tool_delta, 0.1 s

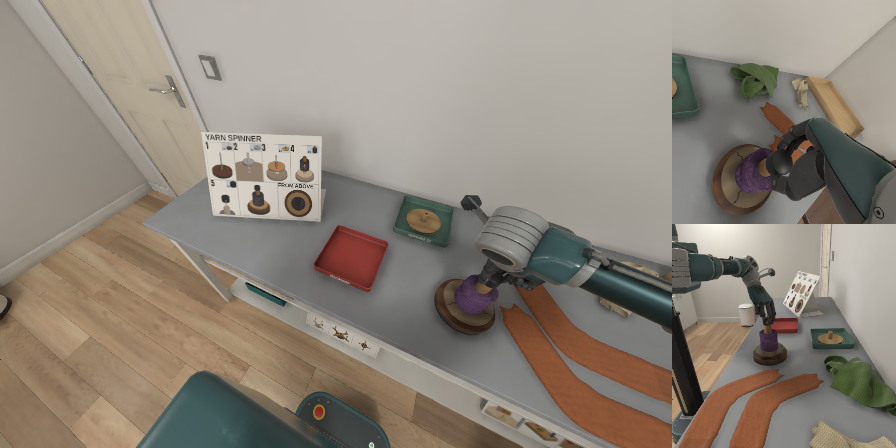R 353 456 245, 0 100 0, 97 0 23, 33, tips 16 22 124, 24 70 125, 6 69 125, -10 40 66, -21 40 59. Base. Camera 630, 0 75 67, 100 0 0

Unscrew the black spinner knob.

R501499500500500452483t501517496i499492498m500492497r500500497l500500497 B500500500
